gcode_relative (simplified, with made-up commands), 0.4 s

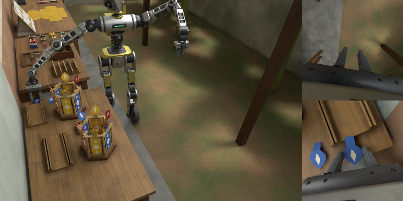R 278 -722 18, 50 -3 -86, -9 -100 -2, 53. L 452 393 340, 1 0 -100, -7 100 0, 30. Base. Camera 1920 -434 1233, -72 30 -63, 34 94 5

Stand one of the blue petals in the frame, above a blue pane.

T1 G91 G1 X-0.4 Y0.2 Z17.3 A0.0 B0.3 C0.0 S48.0
